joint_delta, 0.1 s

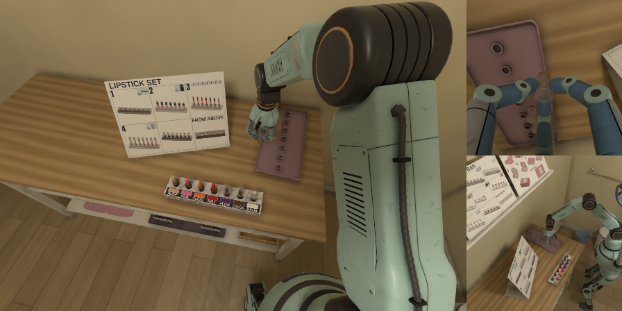R joints -9 37 92 -2 45 -22, 534 81 136, 1 -1 -100, 85 53 1, 15, tips 0 -16 146, 14 8 146, -13 7 146. Torso joints 305. Base. Head -3 56. Camera 41 207 746, 56 -3 -83, -5 -100 0

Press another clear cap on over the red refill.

R473459572497474501485t500512494i487491492m515490491 B500500500
